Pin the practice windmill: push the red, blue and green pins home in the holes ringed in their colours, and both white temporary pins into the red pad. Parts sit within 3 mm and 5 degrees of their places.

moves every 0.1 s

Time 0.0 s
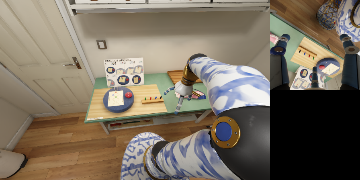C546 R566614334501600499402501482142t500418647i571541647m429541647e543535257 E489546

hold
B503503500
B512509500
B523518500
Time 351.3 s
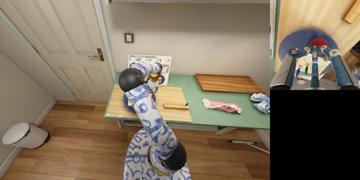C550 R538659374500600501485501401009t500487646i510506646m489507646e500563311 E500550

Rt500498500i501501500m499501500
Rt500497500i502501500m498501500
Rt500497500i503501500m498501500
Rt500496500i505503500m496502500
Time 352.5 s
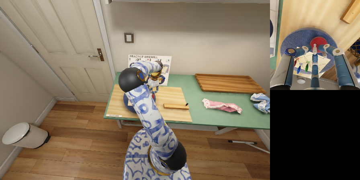C550 R538656374500600501485501401023t500481646i517509646m483510646e501562309 E500550

R500480500
R500480500e499496494
R501481499
R500484499
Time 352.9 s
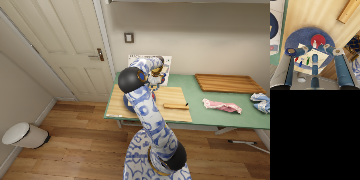C550 R538646373500600501485501401023t500481646i517509646m483510646e501559306 E500550

R500489500
R500494500
hold
hold
hold
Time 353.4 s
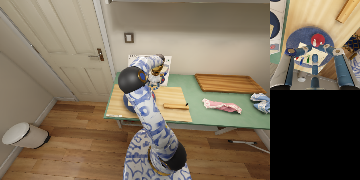C550 R538644373500600501485501401023t500481646i517509646m483510646e501558306 E500550

R500499500t500493500i505503500m495503500
R500498500t500488500i510506500m490506500
R500497500t500484500i514509500m486508500
R500495500t500483500i516509500m484509500
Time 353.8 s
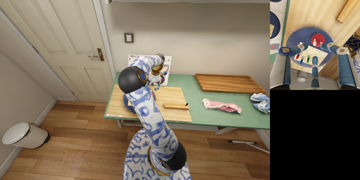C550 R538643373500600501485501401050t500466646i528516646m472516646e501558305 E500550

R499493499t500483500i516509500m484509500
R498492498t500483500i516509500m484509500
R498491497t500483500i516510500m484509500
R499490497t500482500i516510500m484509500
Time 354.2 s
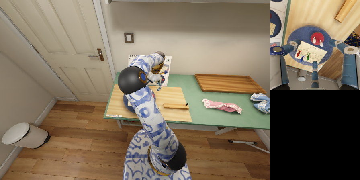C550 R537640373500600501485501401089t500447646i545526647m455526647e502557303 E500550

R499489496t500483500i516509500m484509500
R498489496t500483500i516509500m484509500
R497489496t500483500i515509500m484509500
R498488496t500489500i510506499
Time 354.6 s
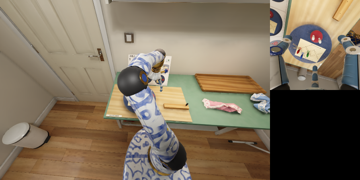C550 R537634371500600501485501401142t500421647i568540647m431540647e502554301 E500550

R498488496
R498488496t500498500
R498489496t500499500i501500500
R499489496
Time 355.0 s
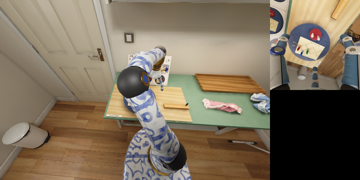C550 R536629369500600501485501401142t500418647i571541646m429541647e502552297 E500550

R499489496
R498489496
R498490496
R498491496
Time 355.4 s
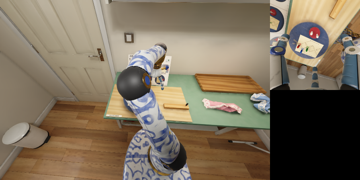C550 R535625367500600501485501401142t500418647i571541646m429541647e503550295 E500550

R499493497
R499495498
R499497498
R499498499
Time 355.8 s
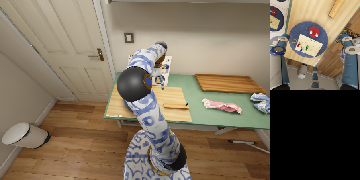C550 R534623366500600501485501401142t500418647i571541646m429541647e503549293 E500550

hold
hold
hold
hold
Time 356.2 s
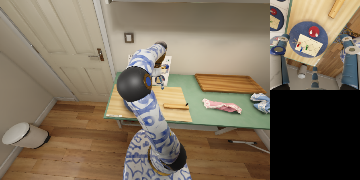C550 R534623366500600501485501401142t500418647i571541646m429541647e503549293 E500550

hold
hold
hold
hold
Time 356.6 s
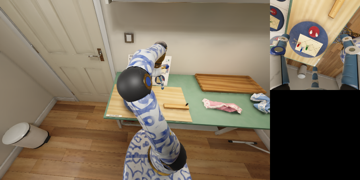C550 R534623366500600501485501401142t500418647i571541646m429541647e503549293 E500550

done
